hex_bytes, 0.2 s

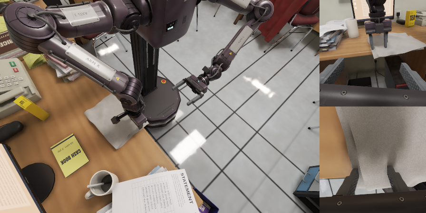R -75 698 284, -1 100 0, -66 0 75, 56. L 147 622 404, -81 17 -56, -54 17 83, 110. Camera 712, 5 88 48, 100 -6 0

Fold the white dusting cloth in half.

7FD87F7F37FE7F97FE926800801800800800800000
